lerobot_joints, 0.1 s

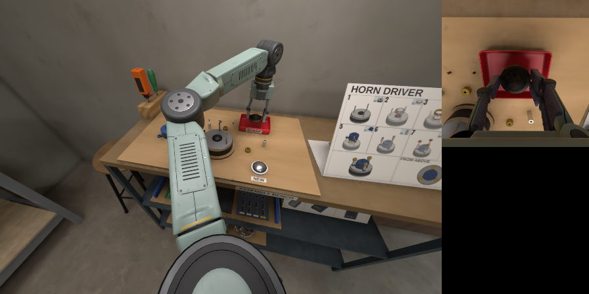R joints -22 108 84 69 75 101 -39, 809 -148 69, 0 0 -100, -19 -98 0, 56. Torso joints 555. Base. Camera 237 1 437, 71 1 -70, 2 -100 0
{"j1.pos": -22.2, "j2.pos": 107.8, "j3.pos": 84.4, "j4.pos": 69.5, "j5.pos": 75.1, "j6.pos": 101.2, "j7.pos": -38.8, "grip.pos": 47, "t1.pos": 554.5, "forward.pos": 0.0, "left.pos": 0.0, "turn_left.pos": 0.0}

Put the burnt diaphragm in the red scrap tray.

{"j1.pos": -22.5, "j2.pos": 106.5, "j3.pos": 85.2, "j4.pos": 70.9, "j5.pos": 75.9, "j6.pos": 99.8, "j7.pos": -39.5, "grip.pos": 42, "t1.pos": 554.5, "forward.pos": 0.0, "left.pos": -0.1, "turn_left.pos": 0.0}
